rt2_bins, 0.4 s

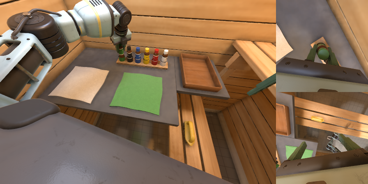R 400 -255 1022, 0 0 -100, -82 -57 0, 110. L 711 330 893, 19 28 -94, 82 -57 0, 33. Base. Head 20 54. Camera 206 25 1223, 55 20 -81, 34 -94 0

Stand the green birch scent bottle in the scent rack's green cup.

0 128 128 128 128 128 128 0 128 128 121 128 128 128 255 128 128 128 128 128
